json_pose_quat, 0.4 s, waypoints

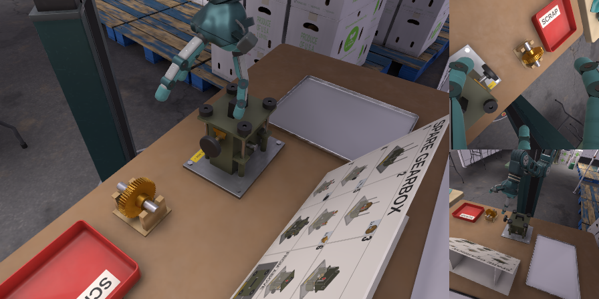R 162 -433 258, -44 -20 -87, -86 38 35, 148, tips 0 -84 153, 73 42 153, -73 42 153. Base. Camera 120 -893 571, 14 69 -70, 98 -19 1
{"arm": {"position": [0.162, -0.433, 0.258], "rotation": [0.246, 0.555, -0.793, -0.046], "gripper": 0.148, "thumb": [0.000, -0.084, 0.153], "index": [0.073, 0.042, 0.153], "middle": [-0.073, 0.042, 0.153]}, "base": [0.000, 0.000, 0.000]}

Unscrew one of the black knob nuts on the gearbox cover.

{"arm": {"position": [0.170, -0.385, 0.252], "rotation": [0.120, 0.411, -0.904, -0.020]}}
